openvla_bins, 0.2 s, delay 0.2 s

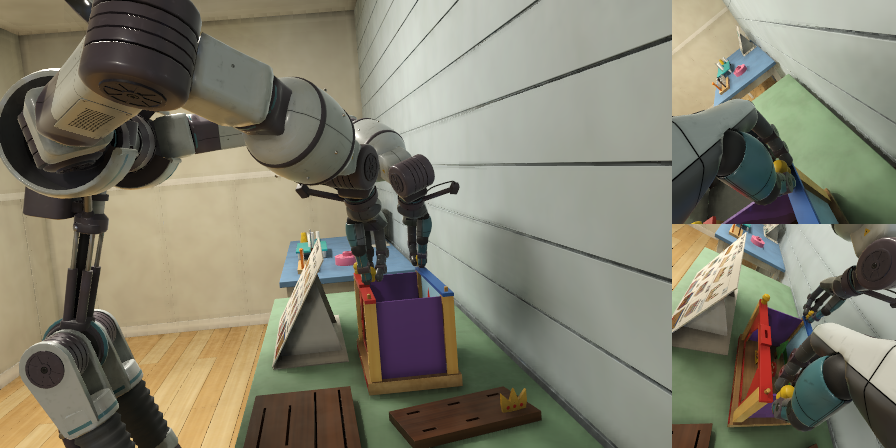R 68 101 1094, 9 99 12, 37 -14 92, 9, tips 22 42 153, 30 73 154, 6 70 154. L 221 91 1387, 9 99 12, -4 12 -99, 9, tips 21 -44 153, 30 -75 154, 6 -73 154. Base. Camera 1252, -9 -99 -11

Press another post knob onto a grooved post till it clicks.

128 128 128 128 128 128 0 128 128 128 128 128 128 128 128 128 128 129 128 128 128 128 0 128 128 128 128 128 128 128 128 128 128 128 128
